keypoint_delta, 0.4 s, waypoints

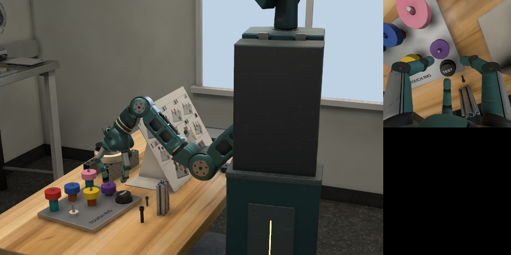R -246 684 1627, -7 100 2, 99 7 8, 60, tips 0 -39 152, 33 19 152, -33 19 152. Base. Camera 780, 0 31 95, 100 1 0

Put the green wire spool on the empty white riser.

R629449492460477514445504528t500501500i500500500m500500500 B500500500
